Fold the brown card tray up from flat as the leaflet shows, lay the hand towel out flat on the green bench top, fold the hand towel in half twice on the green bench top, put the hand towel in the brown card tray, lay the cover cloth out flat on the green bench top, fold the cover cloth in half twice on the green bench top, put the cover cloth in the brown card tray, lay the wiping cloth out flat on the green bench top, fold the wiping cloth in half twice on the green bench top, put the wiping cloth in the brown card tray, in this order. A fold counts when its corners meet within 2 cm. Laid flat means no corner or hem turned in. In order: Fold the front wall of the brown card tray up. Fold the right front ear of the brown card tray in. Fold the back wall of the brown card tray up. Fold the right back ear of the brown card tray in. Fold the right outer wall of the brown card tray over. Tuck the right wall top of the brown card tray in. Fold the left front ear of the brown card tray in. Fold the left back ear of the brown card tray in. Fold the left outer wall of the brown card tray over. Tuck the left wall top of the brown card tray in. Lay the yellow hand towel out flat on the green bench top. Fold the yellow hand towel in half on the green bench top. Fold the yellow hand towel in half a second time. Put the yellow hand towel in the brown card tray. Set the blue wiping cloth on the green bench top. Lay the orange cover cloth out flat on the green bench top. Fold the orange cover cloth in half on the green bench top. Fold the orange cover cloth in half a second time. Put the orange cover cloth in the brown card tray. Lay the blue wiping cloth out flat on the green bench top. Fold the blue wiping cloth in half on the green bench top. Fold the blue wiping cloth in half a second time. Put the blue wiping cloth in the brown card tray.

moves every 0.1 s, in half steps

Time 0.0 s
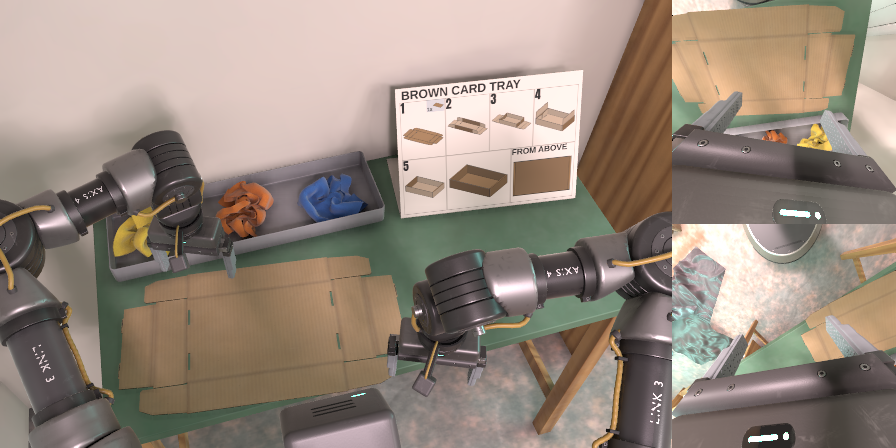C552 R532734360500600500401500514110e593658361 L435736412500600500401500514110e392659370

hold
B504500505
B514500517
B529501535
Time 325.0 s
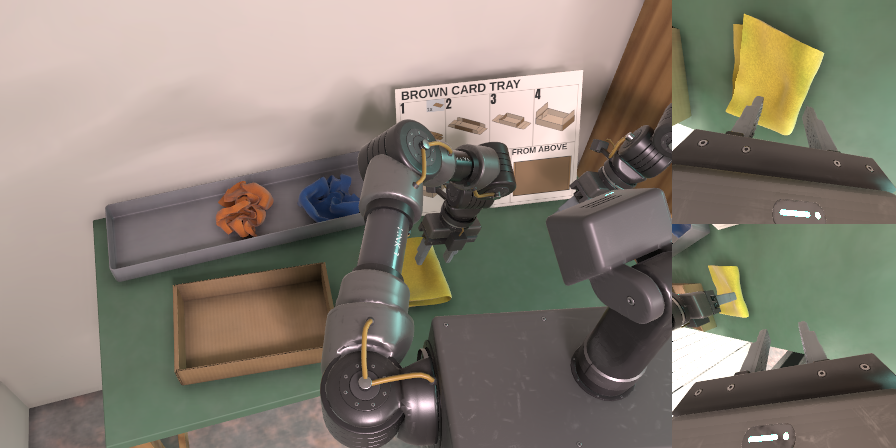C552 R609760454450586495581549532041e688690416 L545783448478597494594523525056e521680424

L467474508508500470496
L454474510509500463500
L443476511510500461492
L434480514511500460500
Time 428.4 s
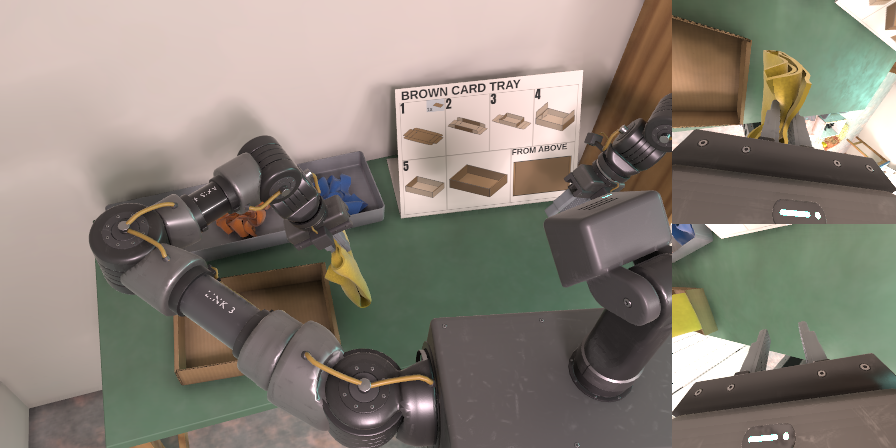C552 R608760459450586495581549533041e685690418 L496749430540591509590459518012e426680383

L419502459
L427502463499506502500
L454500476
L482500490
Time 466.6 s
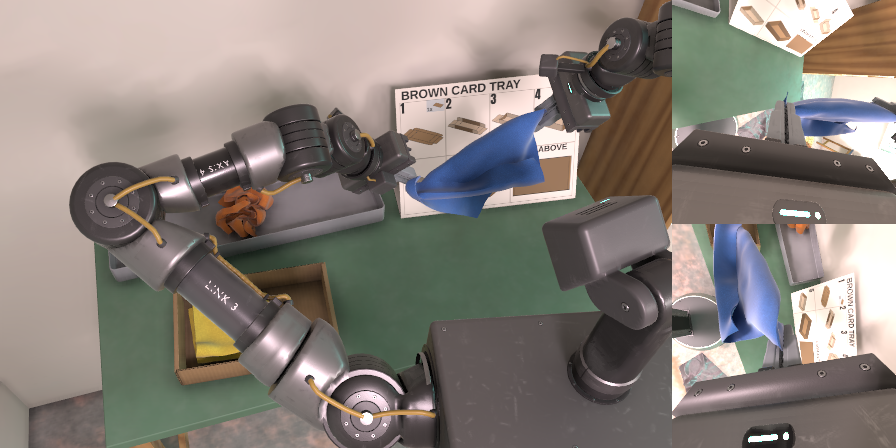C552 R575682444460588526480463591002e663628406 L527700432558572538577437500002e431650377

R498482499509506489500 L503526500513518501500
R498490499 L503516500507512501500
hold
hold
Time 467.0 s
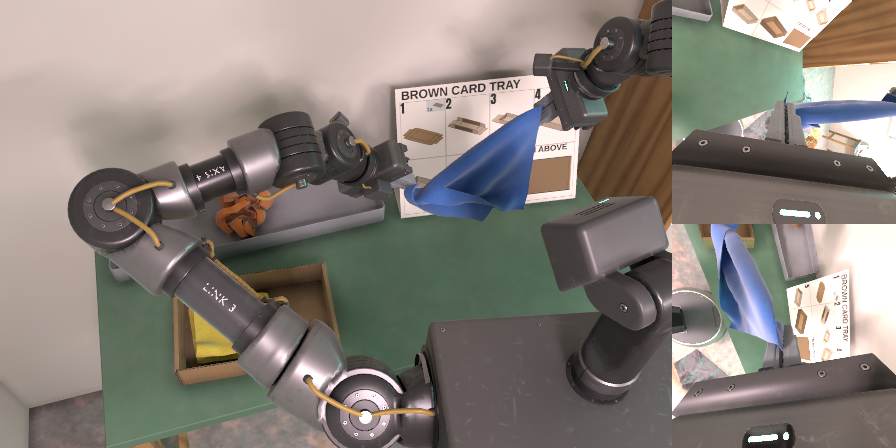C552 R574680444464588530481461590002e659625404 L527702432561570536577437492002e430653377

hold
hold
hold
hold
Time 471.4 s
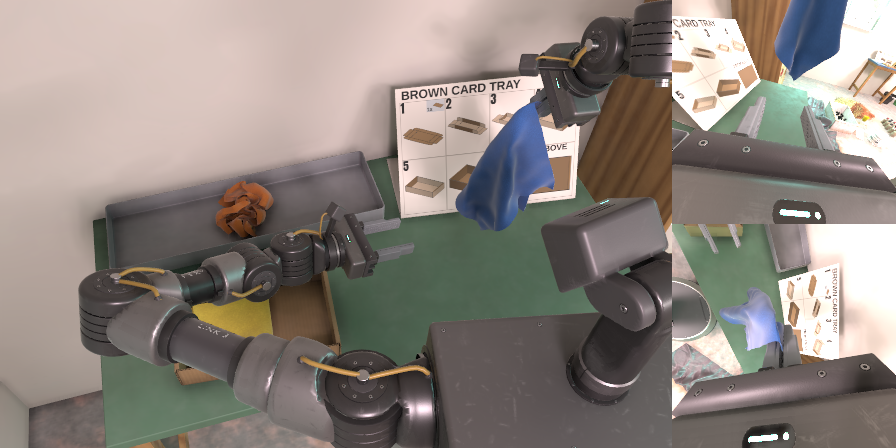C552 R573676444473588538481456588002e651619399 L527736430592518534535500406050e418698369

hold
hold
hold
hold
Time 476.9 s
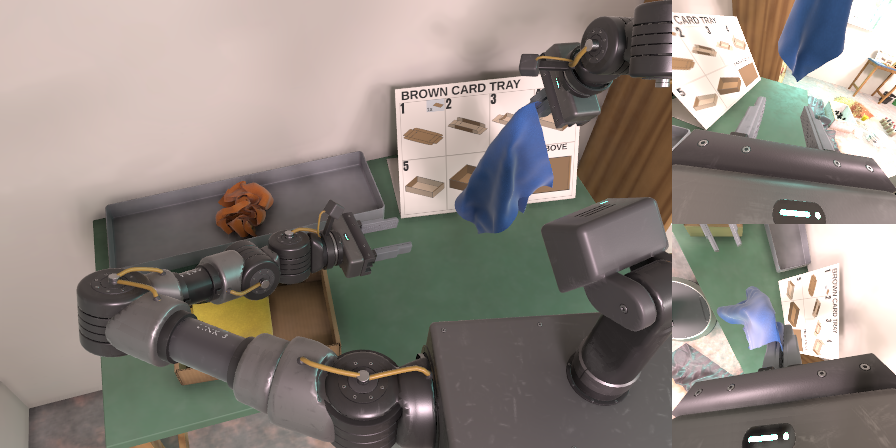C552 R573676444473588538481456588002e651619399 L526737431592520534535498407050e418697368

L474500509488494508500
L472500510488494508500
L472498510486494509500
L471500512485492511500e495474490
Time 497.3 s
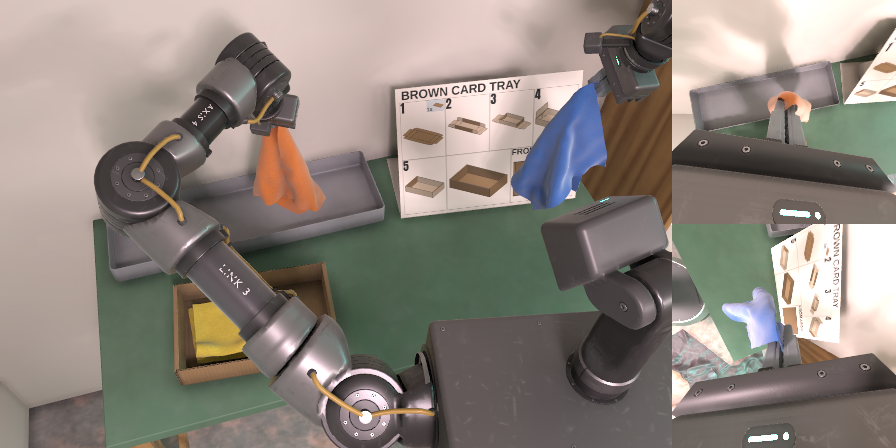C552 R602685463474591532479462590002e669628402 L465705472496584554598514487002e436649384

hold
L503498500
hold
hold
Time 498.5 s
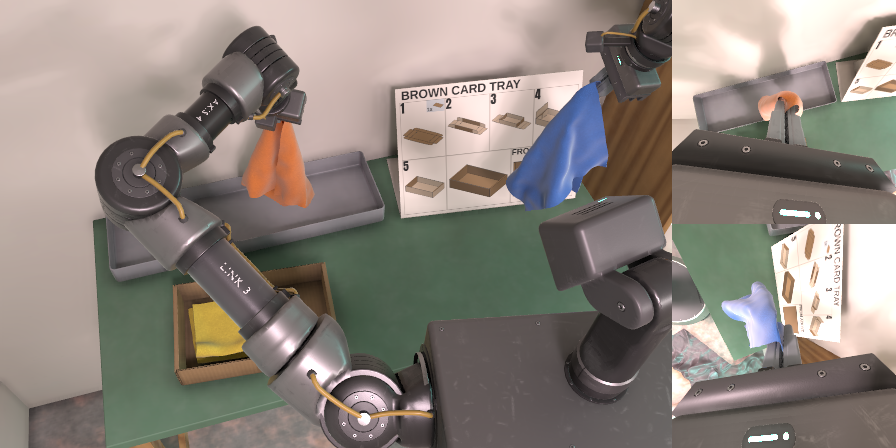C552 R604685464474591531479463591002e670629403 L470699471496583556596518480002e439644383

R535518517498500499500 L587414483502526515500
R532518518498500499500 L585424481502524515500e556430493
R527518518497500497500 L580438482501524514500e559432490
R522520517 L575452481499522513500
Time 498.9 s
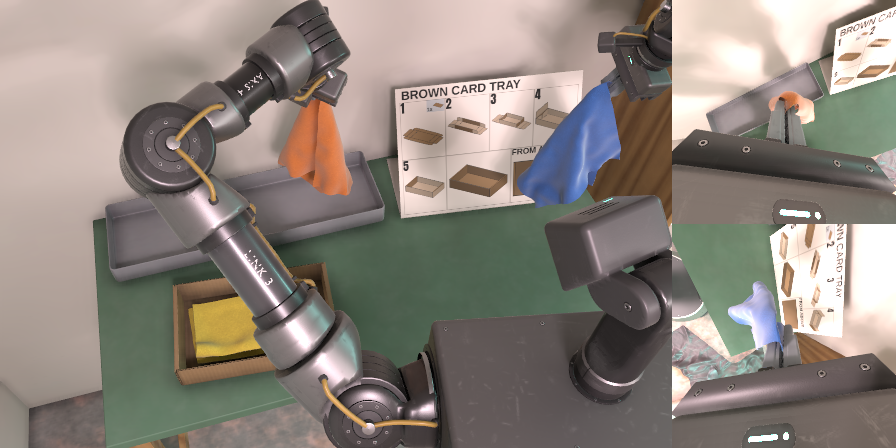C552 R610689468475592530479465591002e672631404 L488683468497582558589528464002e450629381

R524520515498500496500 L575464475499522513500
R524520515 L575476472498520511500
R522520514497500497500 L573484471499518510500
R522520514497502497500 L567490471498516509500
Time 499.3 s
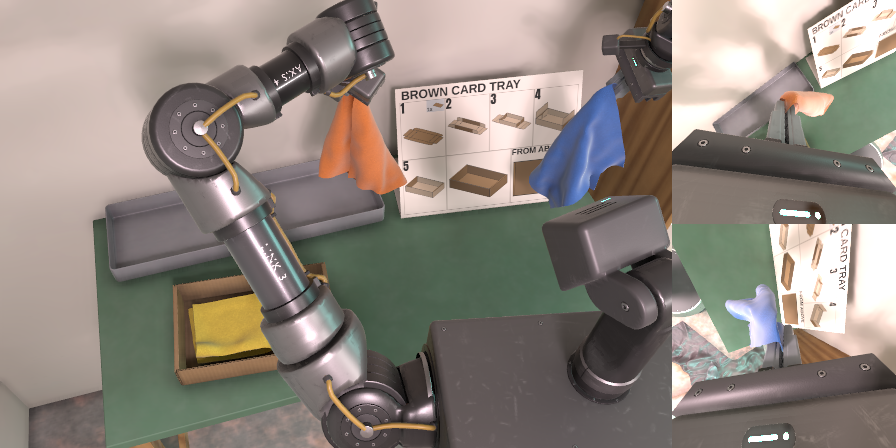C552 R615693471477593528478467592002e673634405 L502677462498582557581535452002e459623382

R519520514 L566490470496516507500
R518518513500500497500 L560490467496516507500e538474496
R516518512498500496500 L559492466496514507500
R518518510 L559492466496514505500
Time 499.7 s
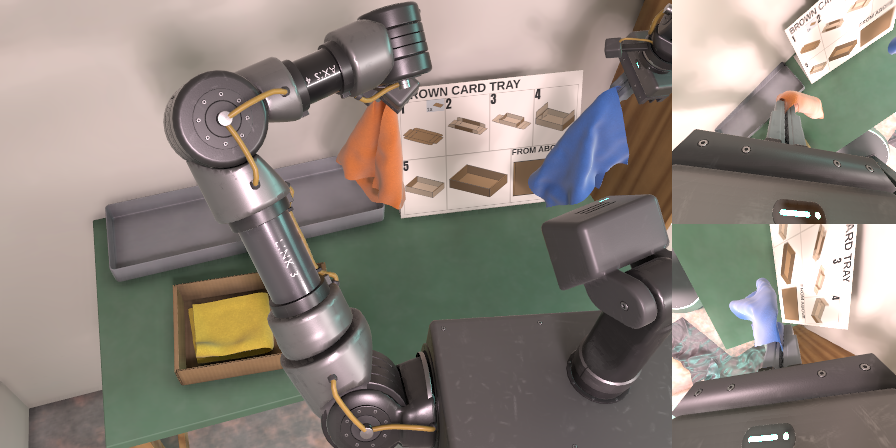C552 R619697474479594527478468592002e673635407 L515676456500583556573538443002e466618381

R515518510498500499500 L557492468495512503500
R513518509498500499500 L553494469495512503500
R511516509497500497500 L551496472495510503500
R509514508 L548496473495510503500
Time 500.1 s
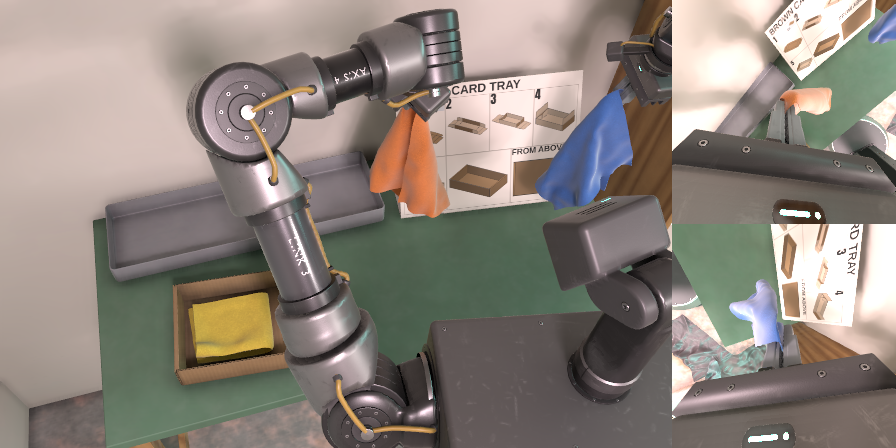C552 R622701476480595526477470593002e673637408 L526674450502585553567538436002e473615381

R509514508500500497500 L543494471495510503500
R509512505500500497500 L542496473496508502500
R510512504 L539496476496508502500
R510512504498500499500 L537498476496508502500
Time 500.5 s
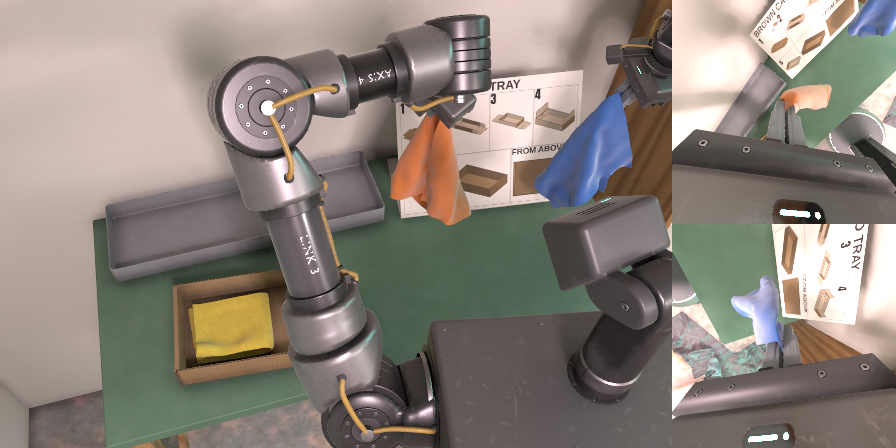C552 R624704477482595525477471593002e673638409 L535674444503587550562537431002e478612381

R510512506 L535498478496506502500e524488494
R509512505498500499500 L535500478496506502500
R507510504 L531500479496506502500
L520500486
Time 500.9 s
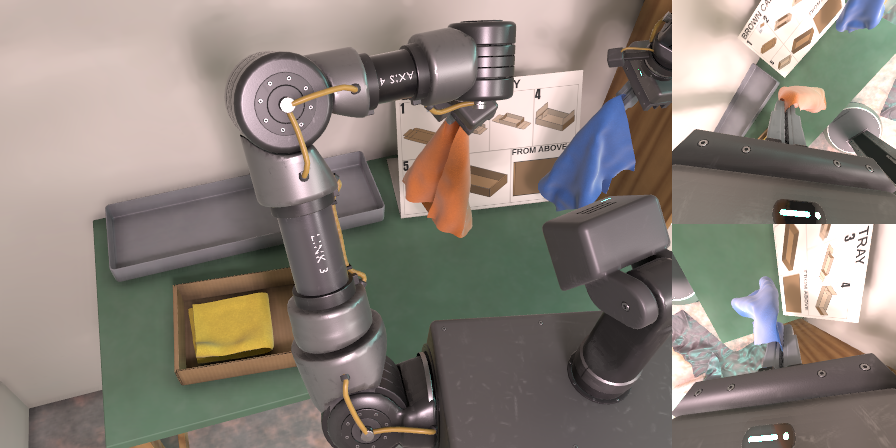C552 R626706478482595524476472593002e673640410 L542673440504588547559536428002e483610381

R502500501 L508500494498502499500
hold
hold
hold
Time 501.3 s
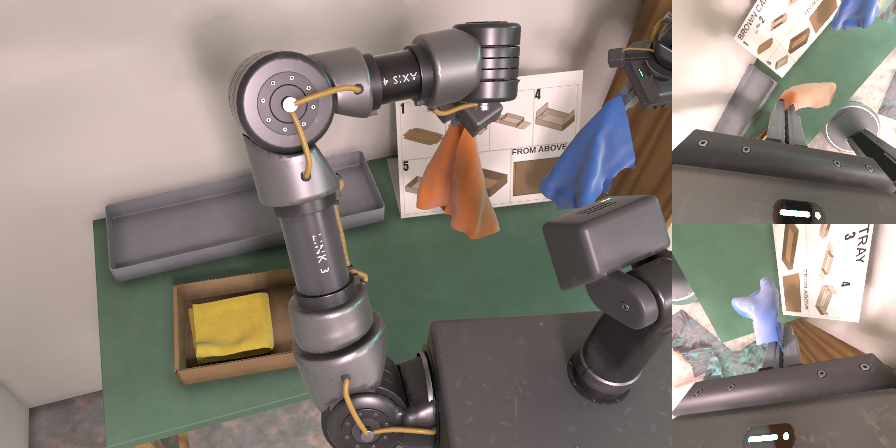C552 R626706478482595524477472593002e673640410 L543673439505588547558535427002e483610381

hold
hold
hold
R500500500498500499500
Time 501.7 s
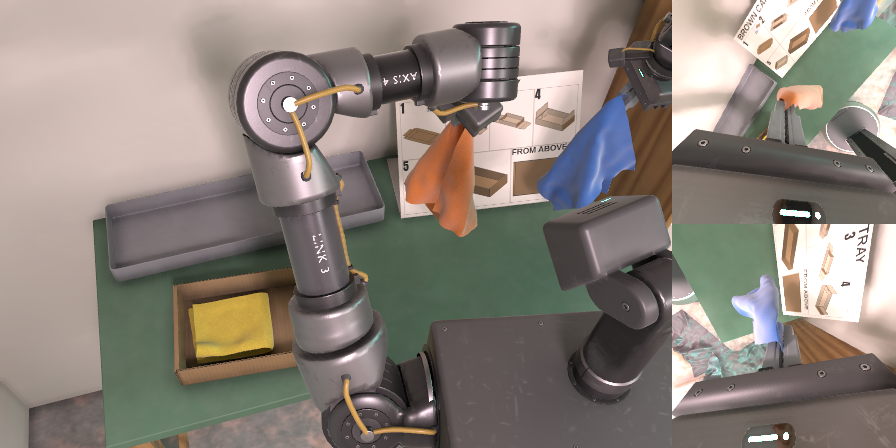C552 R626706478482595524477472593002e673640410 L543673439505588547558535427002e483610381

hold
hold
hold
hold
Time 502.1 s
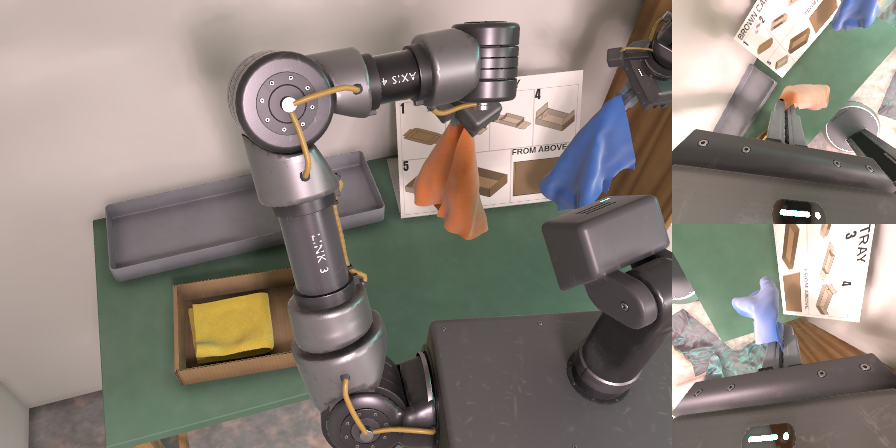C552 R626706478483596524476473593002e672640410 L543673439505588547558535427002e483610381

hold
hold
hold
hold
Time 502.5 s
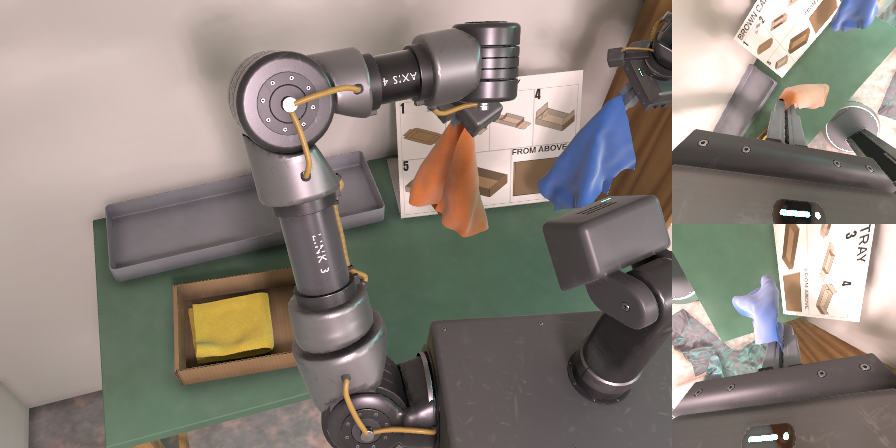C552 R626706478483596524476473593002e672640410 L543673439505588547558535427002e483610381

hold
hold
hold
hold
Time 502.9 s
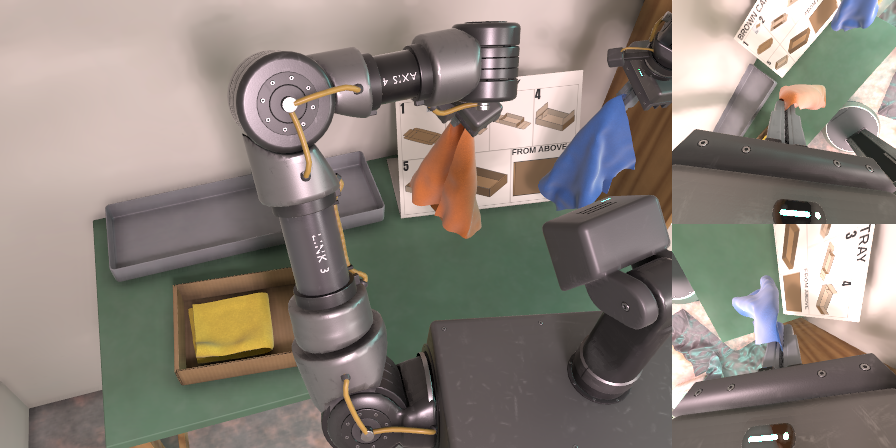C552 R626706478483596524476473593002e672640410 L543673439505588547558535427002e483610381

hold
hold
hold
hold
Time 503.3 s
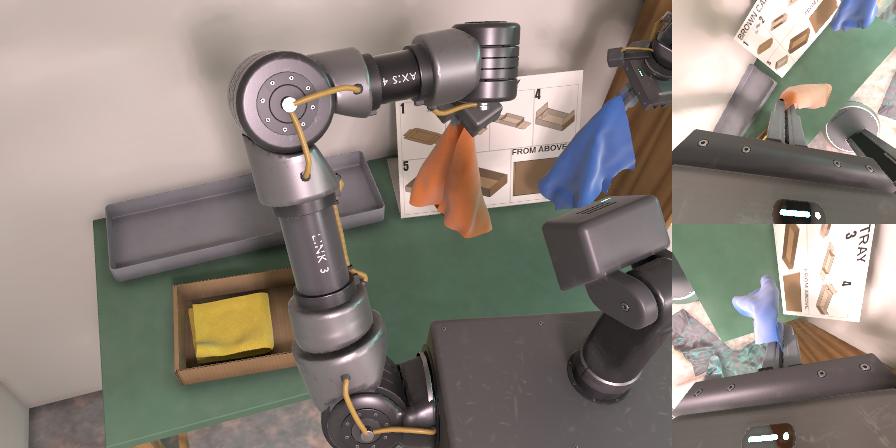C552 R626706478483596524476473593002e672640410 L543673439505588547558535427002e483610381

hold
hold
hold
hold
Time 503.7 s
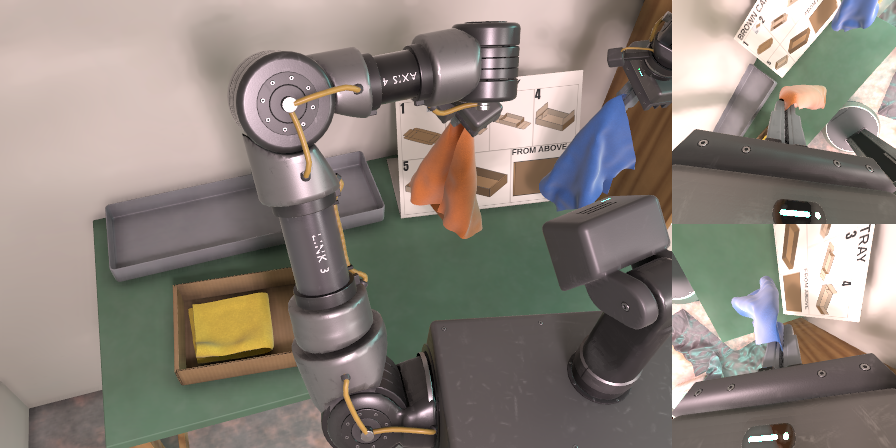C552 R626706478483596524476473593002e672640410 L543673439505588547558535427002e483610381

hold
hold
hold
hold
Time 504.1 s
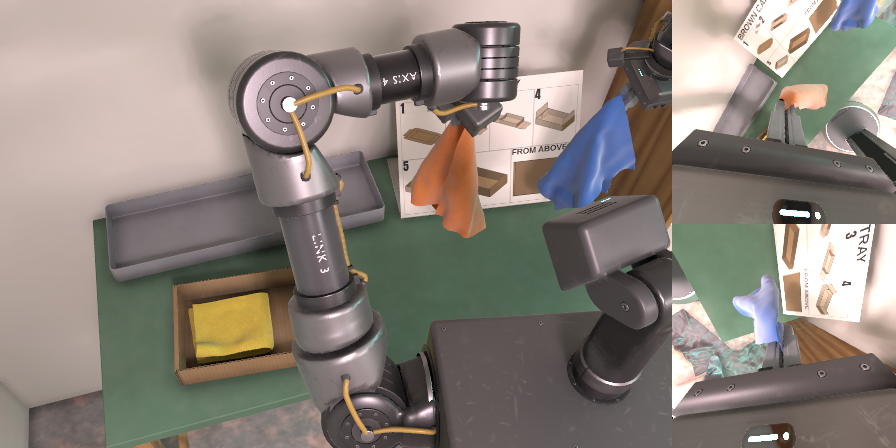C552 R626706478483596524476473593002e672640410 L543673439505588547558535427002e483610381

hold
hold
hold
hold
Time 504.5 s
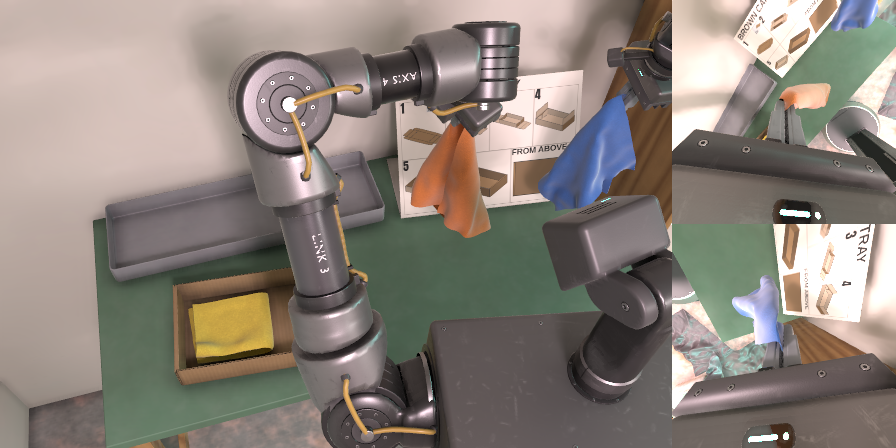C552 R626706478483596524476473593002e672640410 L543673439505588547558535427002e483610381

hold
hold
hold
hold
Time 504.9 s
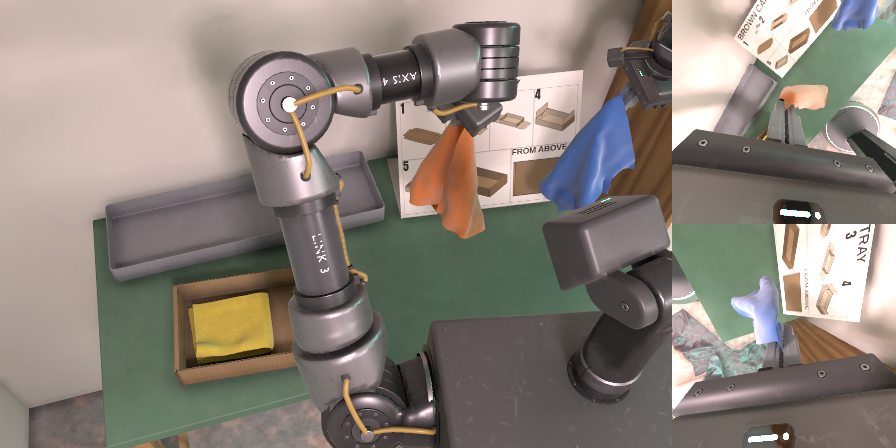C552 R626706478483596524476473593002e672640410 L543673439505588547558535427002e483610381

hold
hold
hold
hold
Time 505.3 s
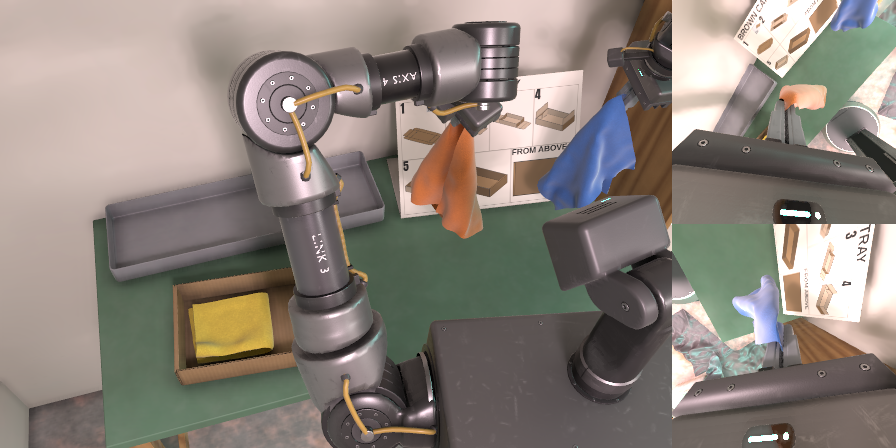C552 R626706478483596524476473593002e672640410 L543673439505588547558535427002e483610381

hold
hold
hold
hold
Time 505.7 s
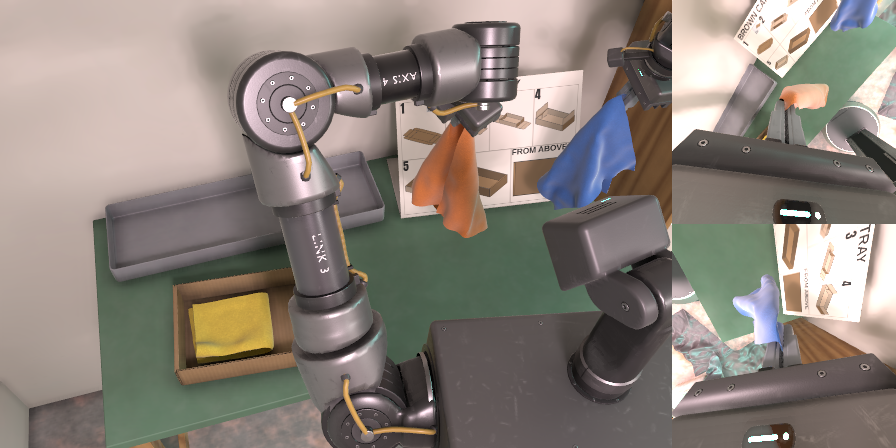C552 R626706478483596524476473593002e672640410 L543673439505588547558535427002e483610381

hold
hold
hold
hold
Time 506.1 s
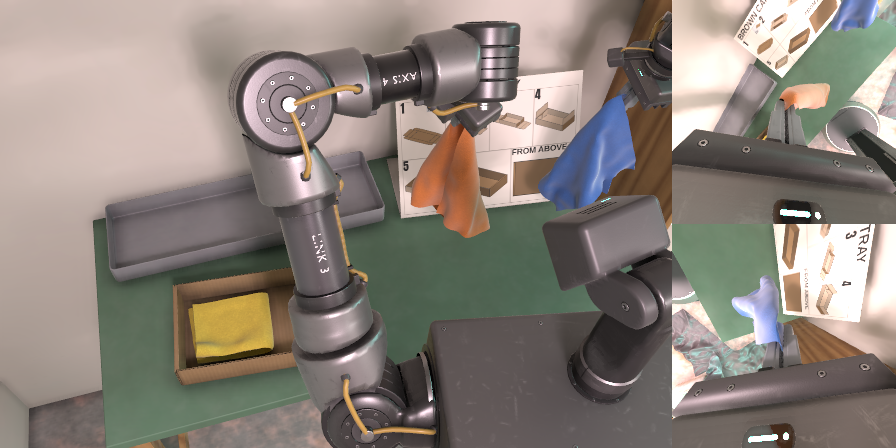C552 R626706478483596524476473593002e672640410 L543673439505588547558535427002e483610381

hold
hold
hold
hold
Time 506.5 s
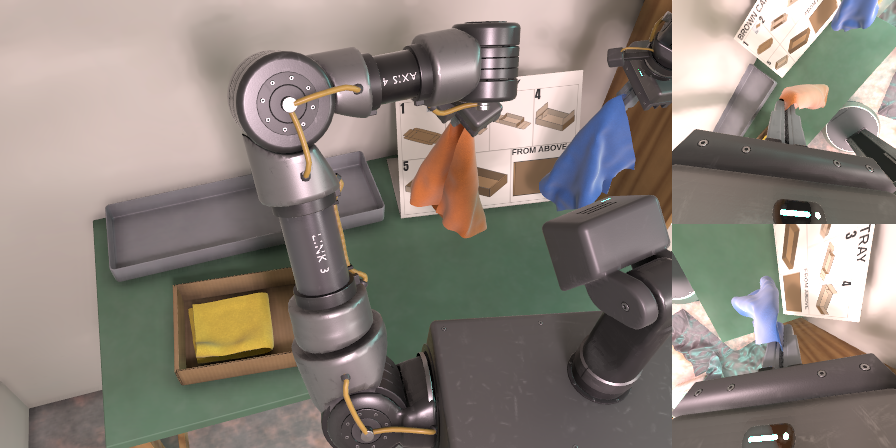C552 R626706478483596524476473593002e672640410 L543673439505588547558535427002e483610381

hold
hold
hold
hold
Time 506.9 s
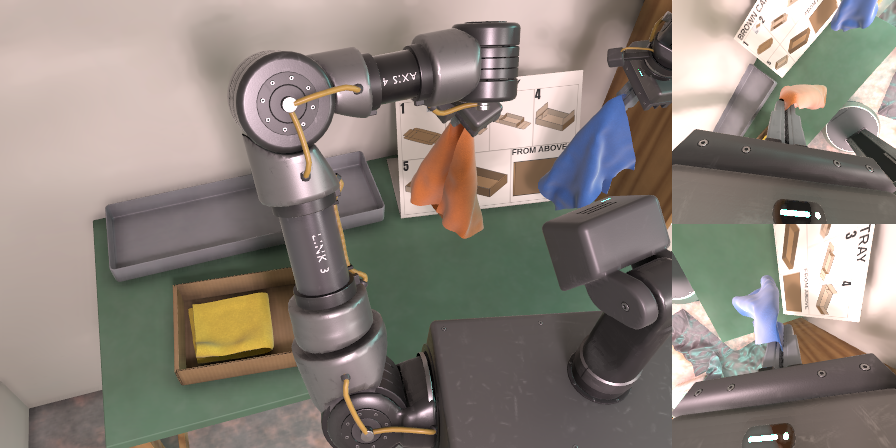C552 R626706478483596524476473593002e672640410 L543673439505588547558535427002e483610381

hold
R498512499500506500500
R500524500497510500500e499506504
R500534500496512502500
R499534502496512502500
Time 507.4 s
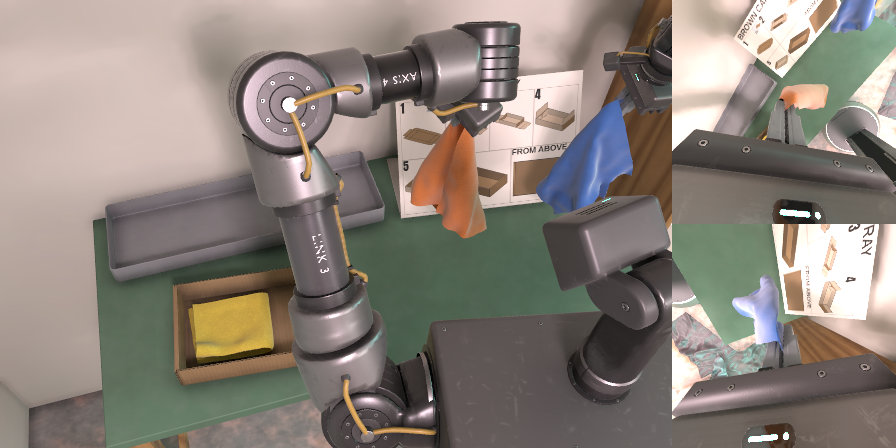C552 R626710478484596523482474595002e672641411 L543673439505588547558535427002e483610381

R498538499494514500500
R498540499494516500500
R500544500494518500500
R500548500493520502500
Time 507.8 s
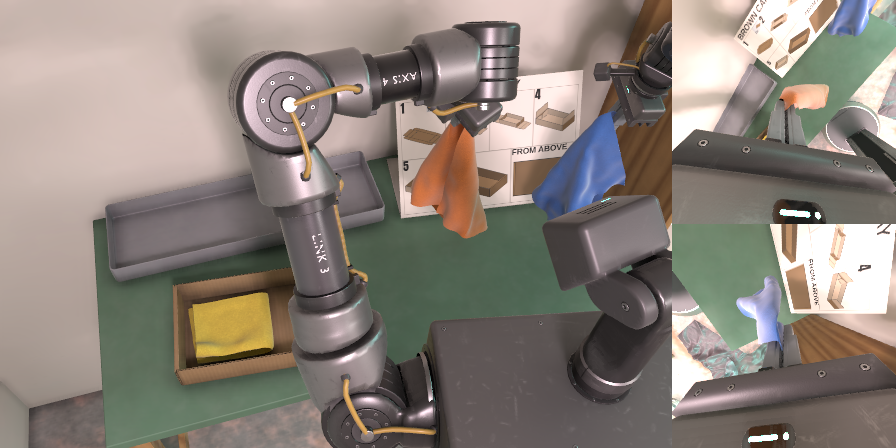C552 R626719478486597521492478597002e672645414 L543673439505588547558535427002e483610381

R500550500493522502500
R498554499493524502500
R498556499493526502500
R498558496493528502500
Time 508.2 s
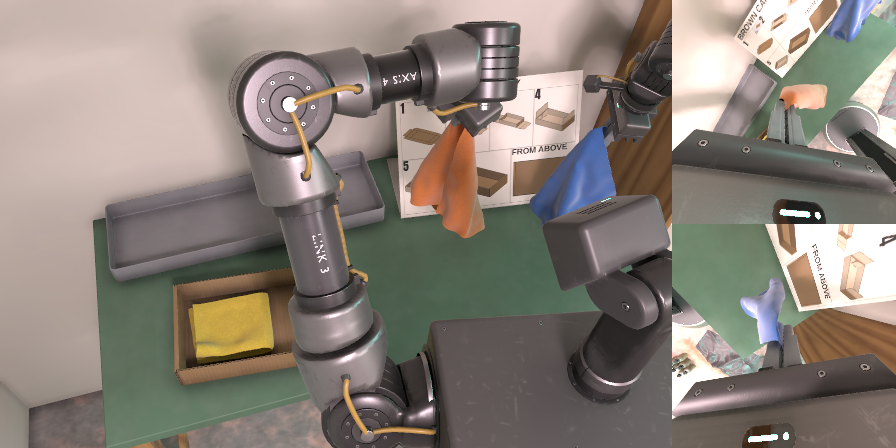C552 R625730478488598518509483598002e671652417 L543673439505588547558535427002e483610381

R504558493493532502500
R507562485490534502500
R511562478490536502500
R511564472490538502500
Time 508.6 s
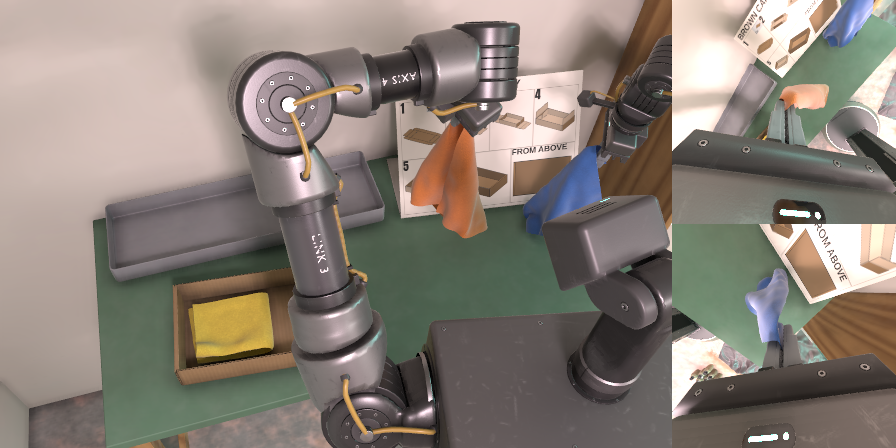C552 R627742476490598515532489594002e672659420 L543673439505588547558535427002e483610381

R509562468493540502500
R510564464492540501500
R512566462492540501500
R514570462489538501500e513538503
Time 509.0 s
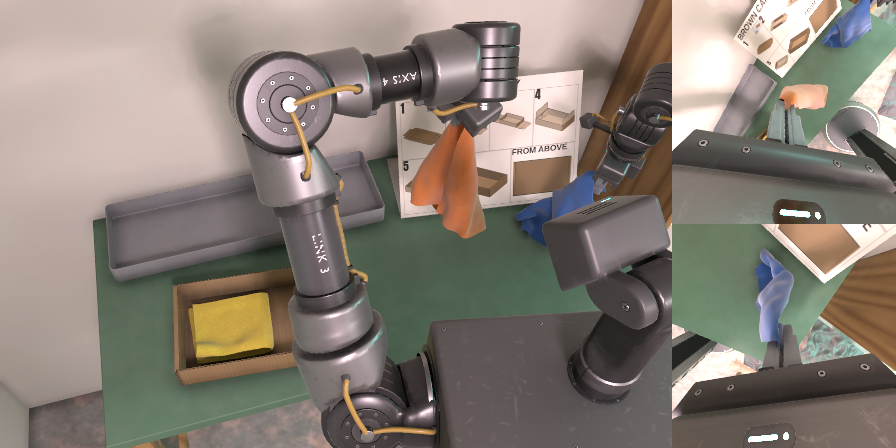C552 R629755469493599511557495582002e675668421 L543673439505588547558535427002e483610381

R513570464490538499500
R512572465489538498500
R510574464490536496500
R510572464490534496500
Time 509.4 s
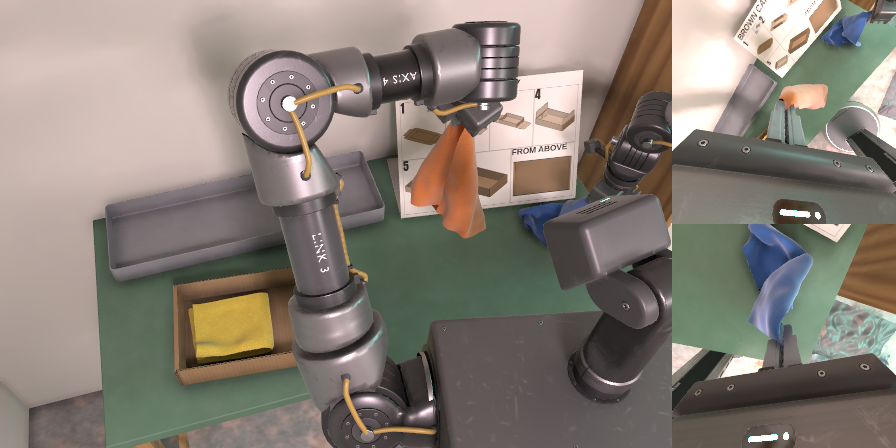C552 R631770462497600505576499565002e676676422 L543673439505588547558535427002e483610381

R512566462491532495500
R512558462493528496500
R510550464497522497500
R510542464498518499500
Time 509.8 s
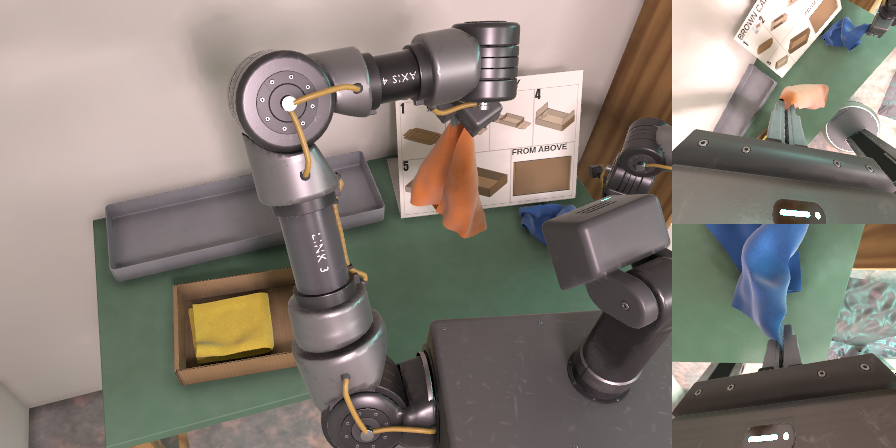C552 R633782454500600500588500548002e677685422 L543673439505588547558535427002e483610381

R509534463498516499500
R509530463500514500500
R509526465500510500500
R508522467500508500500
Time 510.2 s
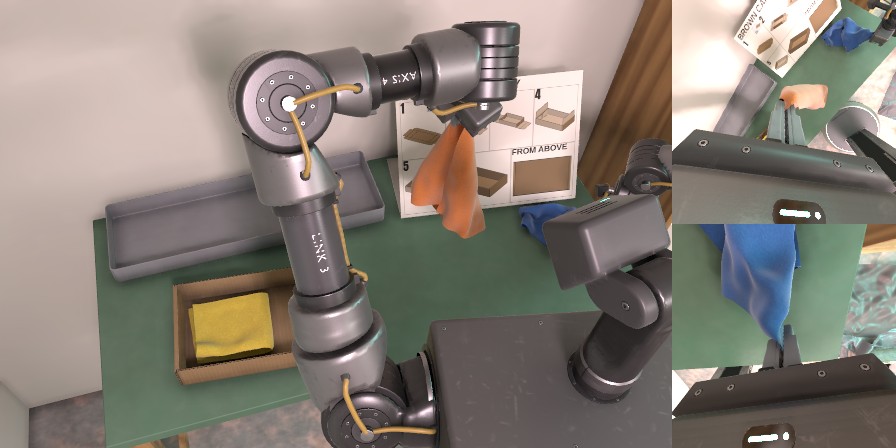C552 R635789447500600500592500540002e681690420 L543673439505588547558535427002e483610381

R508518470500508500500
R508516470500506500500
R507516471500506500500e511506494
R507516474500504500518
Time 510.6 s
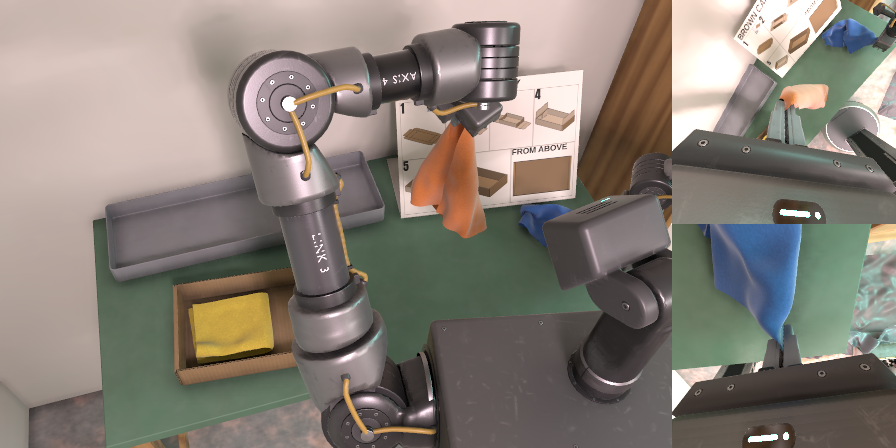C552 R637792441500600500594500535002e684692419 L543673439505588547558535427002e483611381

R503508484
hold
R498500499
R500500500500500500516
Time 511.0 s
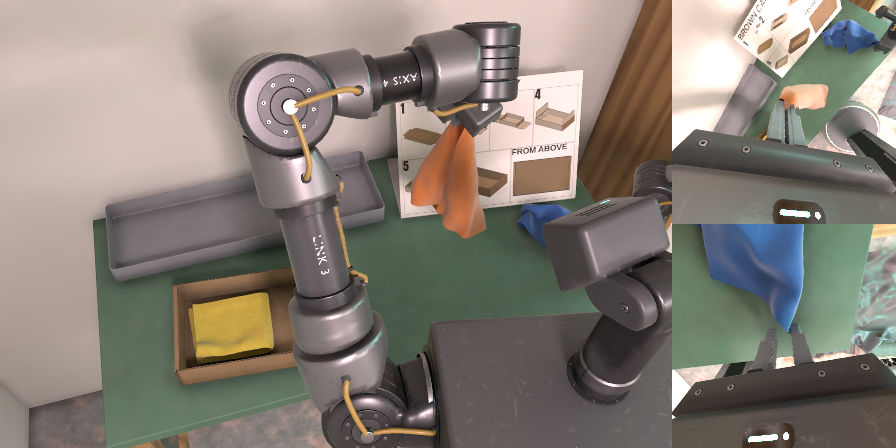C552 R637793439500600500594500534020e685692418 L543673439505588547558535427002e483611380

hold
hold
hold
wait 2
R500498500
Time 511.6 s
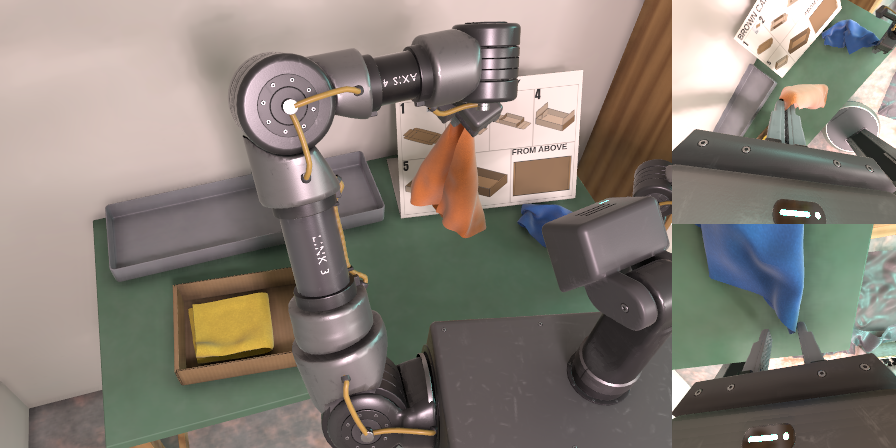C552 R637793439500600500594500534036e685692418 L543673439505588547558535427002e483611380

R501486498499500502504
R501472496499498504500
R501462496498496506500
R502460494498496506500
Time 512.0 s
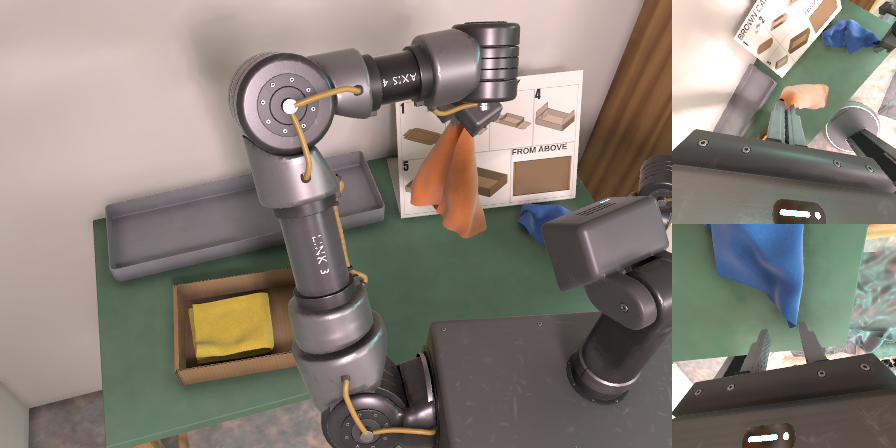C552 R637790438498600500594502535040e687690417 L543674440505588547558535427002e483611380

R501462496498496506500
R500464497499494507500
R500468497499494507500
R501474498499494507500
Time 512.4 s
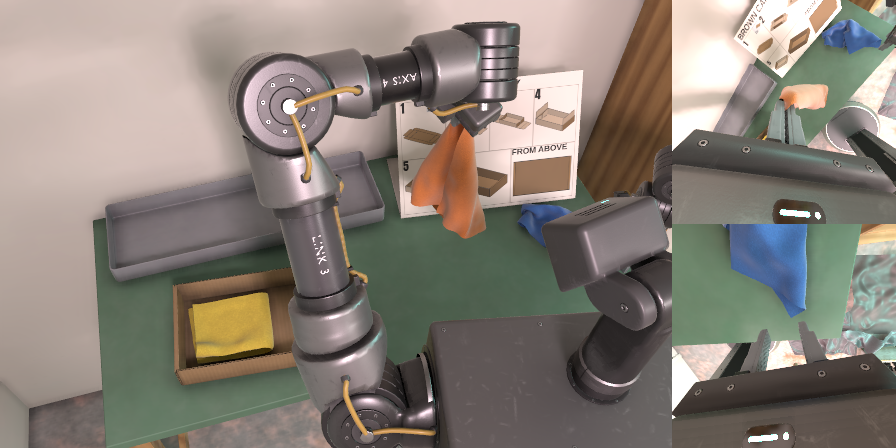C552 R638782438493600498592507539040e691686414 L543673439505588547558535427002e483611380

R500482500
R500494500499498502500
hold
hold
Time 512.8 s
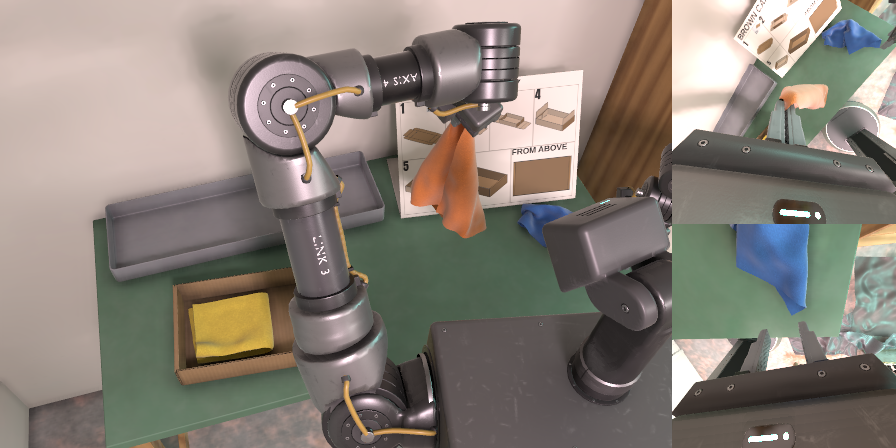C552 R638779438491600498591509541040e692685413 L543673439505588547558535427002e483611380

hold
hold
R499488502500496506504
R499476502499492510500
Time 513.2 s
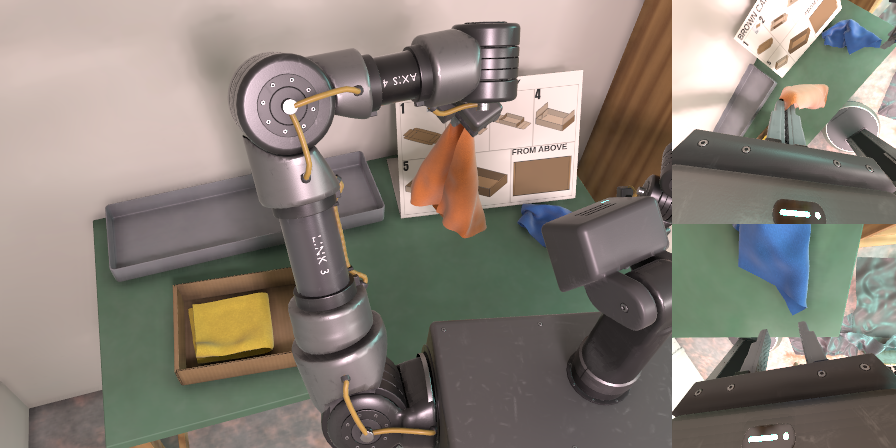C552 R638778438489599497590511542044e693684413 L543673439505588547558535427002e483611380

R496468502499490513500
R493468502498488514500
R490468505500486516500
R488468508500484518500
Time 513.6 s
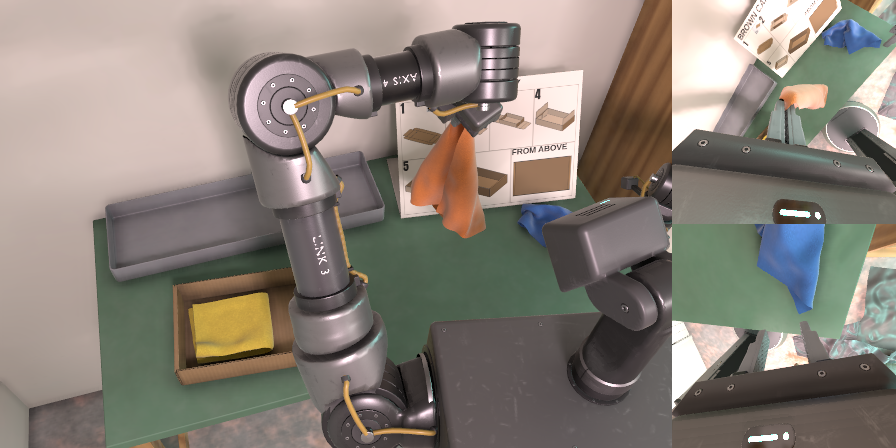C552 R636772438479598496584520550044e697682409 L543673439505588547558535427002e483611380

R486468509501482520500e516488485
R484468510502480523500
R481468510503480524500
R478470510505478525500
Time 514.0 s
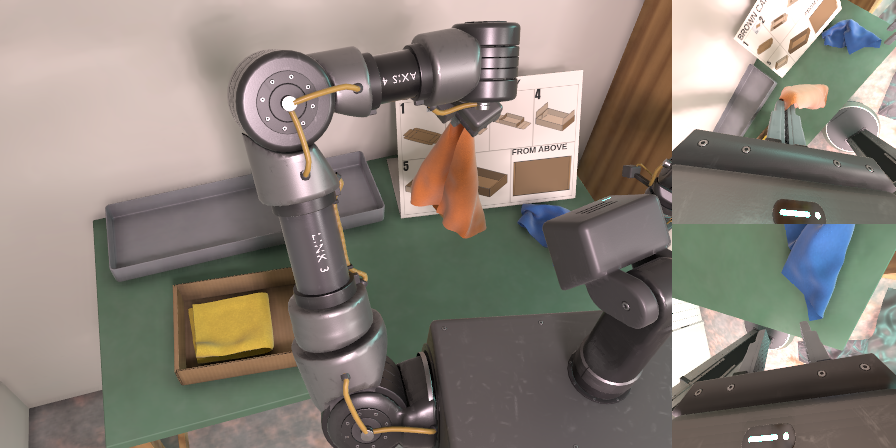C552 R633765440465594493573532561044e700681406 L543674439505588547558535427002e483610381

R477470512508478528500
R474472512506476529500
R472474510508476531500
R470474511508476531505
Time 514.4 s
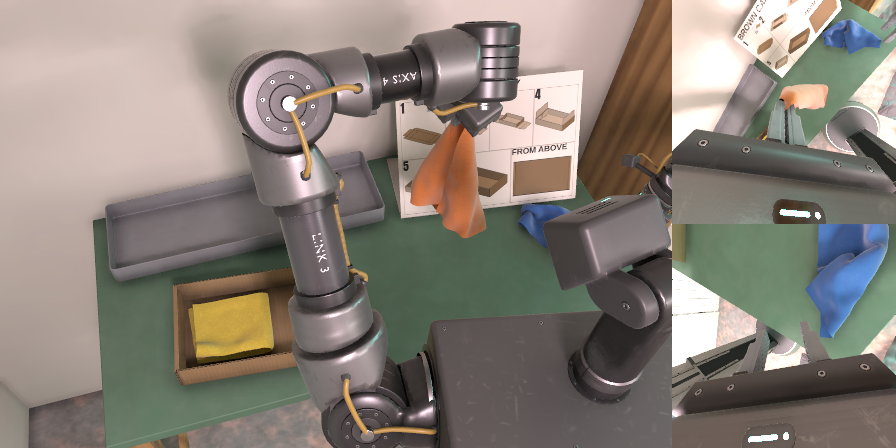C552 R627760443448585491554541574044e702682404 L543673439505588547558535427002e483610381

R470476511511476530500
R468476509511478530500
R470476511512478529497
R471476509512480529500
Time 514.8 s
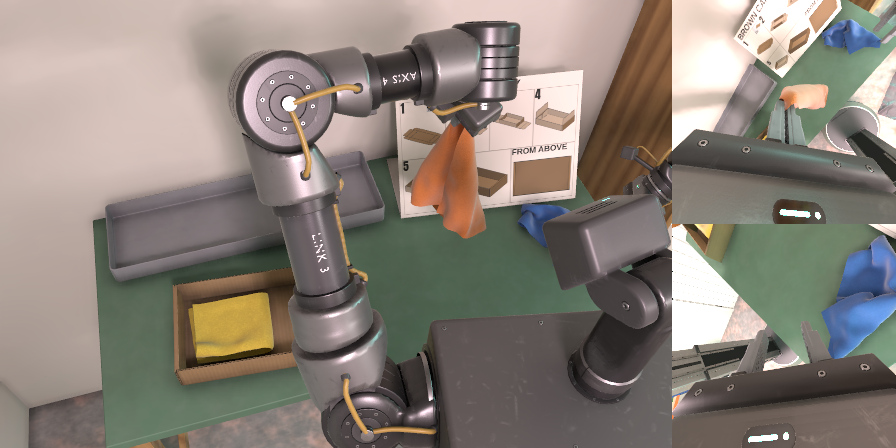C552 R621755445434574487532544584046e703685403 L543673439505588547558535427002e483610381

R471478509512480529500
R469478508512482529500
R468478506513484527500
R468478504513484527500
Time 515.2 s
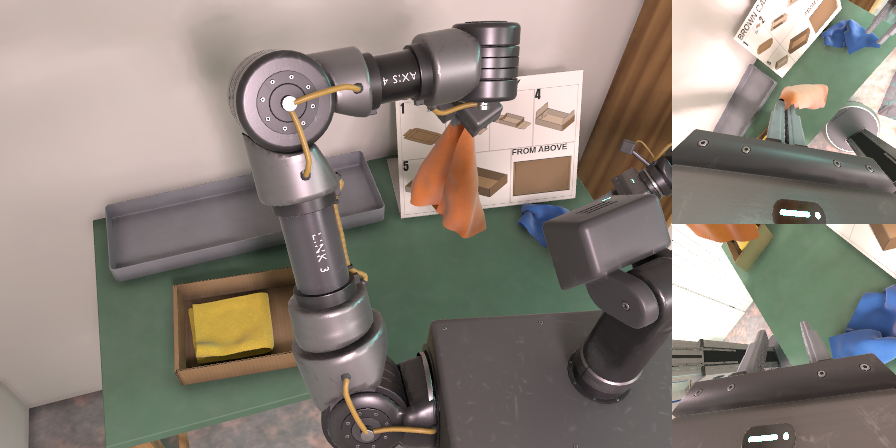C552 R616751446424563484515541590046e703688404 L543673439505588547558535427002e483610381

R469480505515486526505
R469480505515486526500
R469482505513488525500
R470484503513488525500
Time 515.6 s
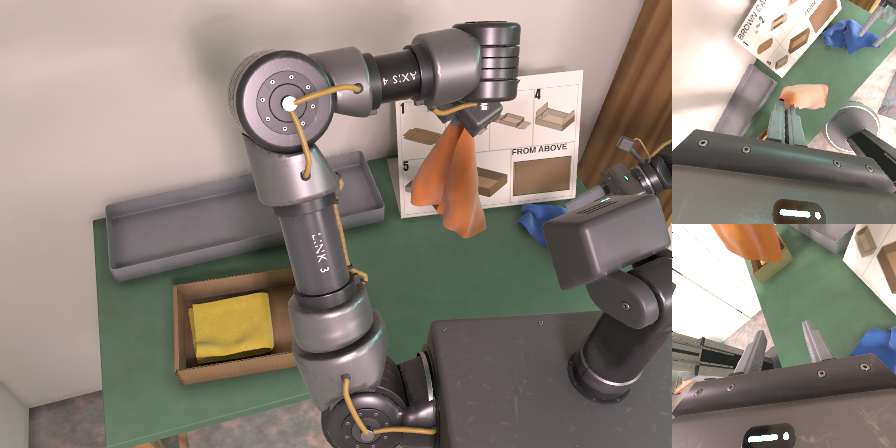C552 R609747447414548481497532595051e702692405 L543673439505588547558535427002e483610381

R470486503514490523500
R470488501513492522500
R472488502513492519500
R473490503513494519500
